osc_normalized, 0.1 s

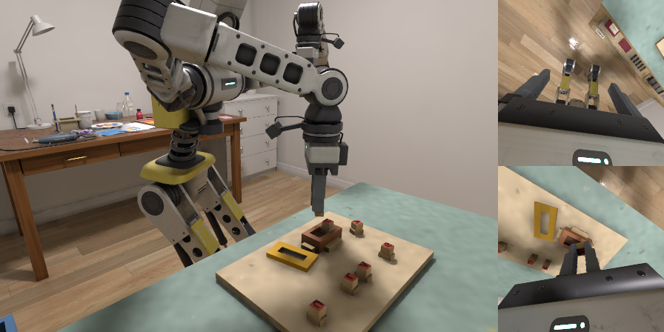R 428 -352 88, 0 0 -100, -22 97 0, 15. L 337 57 258, 0 0 -100, 0 -100 0, 110. Base. Camera 481 -883 329, -32 90 -31, 94 33 -1

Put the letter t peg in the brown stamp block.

[0.014, -0.029, -0.003, -0.003, -0.004, 0.322, 0.88, 0.000, 0.000, 0.000, 0.000, 0.000, 0.000, -1.00, 0.000, 0.000, 0.000]
